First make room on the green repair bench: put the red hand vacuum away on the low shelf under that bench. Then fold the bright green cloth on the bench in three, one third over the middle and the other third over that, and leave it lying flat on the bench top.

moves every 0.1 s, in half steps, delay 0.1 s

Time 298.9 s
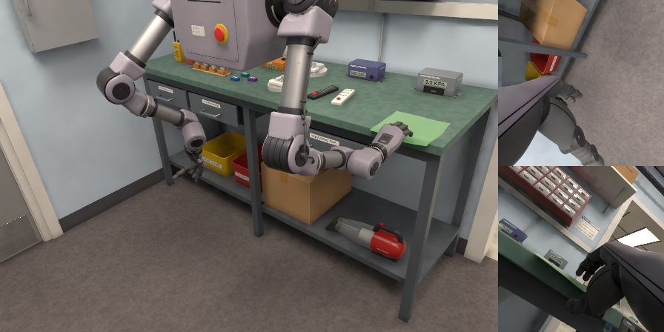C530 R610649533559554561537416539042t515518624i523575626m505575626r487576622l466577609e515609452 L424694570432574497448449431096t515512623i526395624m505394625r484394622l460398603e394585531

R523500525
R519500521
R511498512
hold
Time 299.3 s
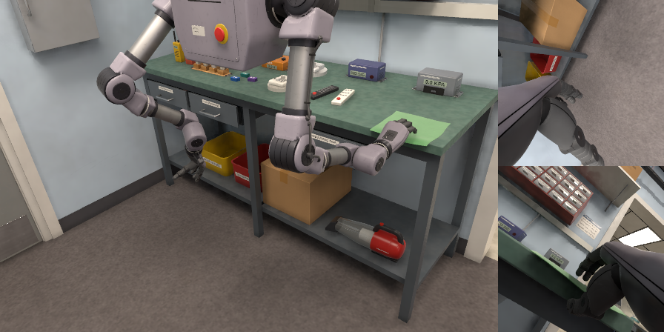C530 R615649539558554561538416539042t515518624i523575626m505575626r487576622l466577609e519611457 L425694570432574497448449431096t515512623i526395624m505394625r484394622l460398603e394585531

R500500500
hold
Rt500502500i500498500m500498500r500498500l500498500
R500494500t500505500i499495500m500494500r500495500l501495500
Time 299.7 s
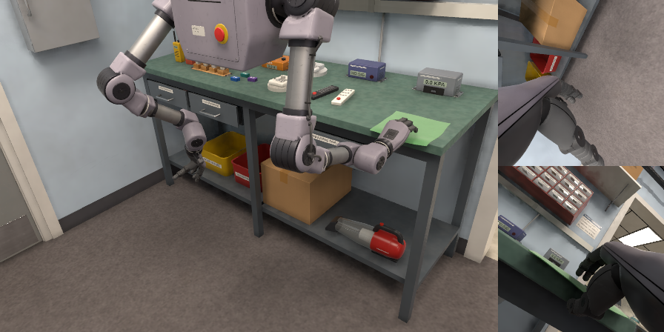C530 R615649539558554561538416539042t515518624i523575626m505575626r487576622l466577609e519611457 L425694570432574496448449431096t515512623i526395624m505394625r484394622l460398603e394585531

R499488499i499494500
R497484497t500504500i499494500m500494500r500495500l501495500
R497482497t500504500i499494500m500494500r500495500l501495500
R499480499t500504500i499494500m500494500r500495500l501495500
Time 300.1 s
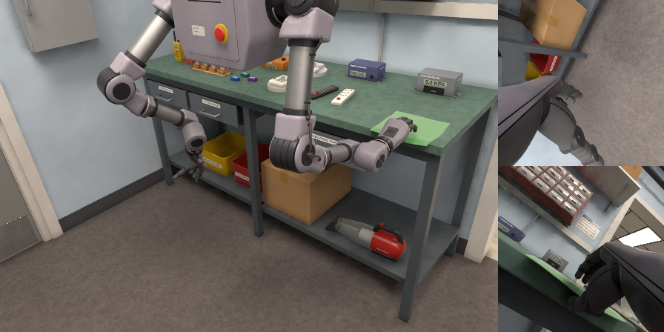C530 R615646539558554561538416539030t515523624i522568626m505568626r487570622l467571609e519611456 L425694570432574496448449431096t515512623i526395624m505394625r484394622l460398603e394585531

R499482499t500504500i499494500m500494500r500495500l501495500
Rt500504500i499494500m500494500r500495500l501495500
R500496500t500505500i499494500m500494500r500495500l501495500
Rt500505500i499494500m500494500r500495500l501495500
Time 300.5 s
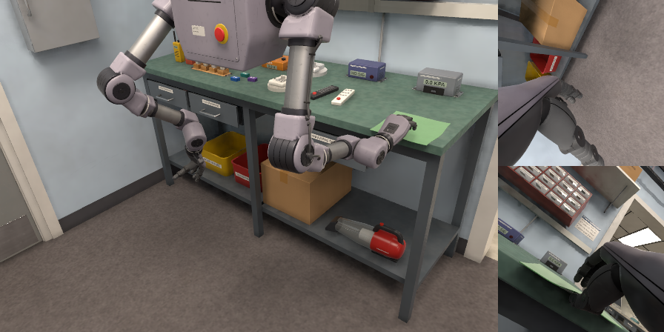C530 R615644539558554560538416539018t515528624i522561626m505561626r488564622l468564609e518610454 L425694570432574496448449431096t515512623i526395624m505394625r484394622l460398603e394585531

Rt500505500i499493500m500494500r500495500l501495500
Rt500505500i499493500m500494500r500495500l501495500
Rt500506499i499493499m500494499r500495500l501495500
Rt500506499i499493498m500494499r500495500l501495500
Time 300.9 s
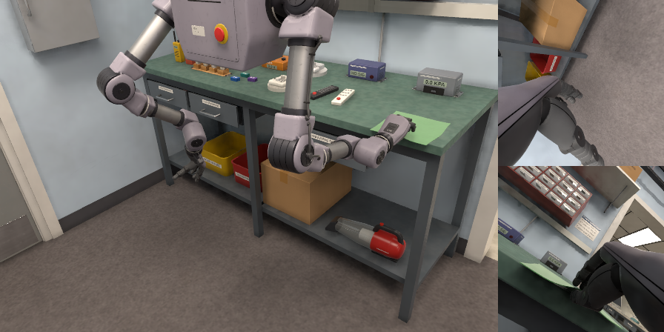C530 R614643538558554560538416539006t515532625i521553626m505553626r488557622l470558609e518610454 L424694569432574496448449431096t515512623i526395624m505394625r484394622l460398603e394585531

Rt500504500m500494500r500495500l501494500
Rt500505499m500500499r501493500l502493500
Rt501509497i500495498m500499499r501493500
Rt501510497
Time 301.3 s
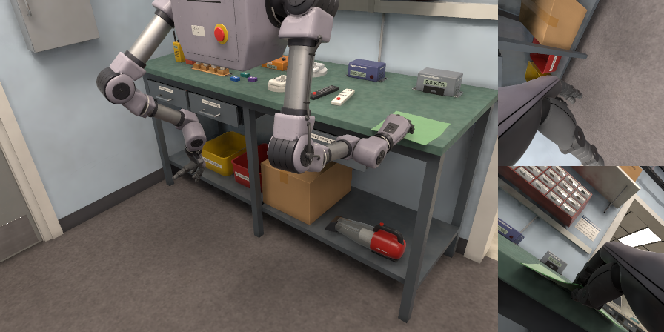C530 R614643538558554560538416539000t515535625i521549625m505548625r489550622l471551610e518610454 L424694569432574496448449431096t515512623i526395624m505394625r484394622l460398603e394585531

hold
Rm500499500
R504500502500498500500
R505496503494496505500
R507494505487494512500
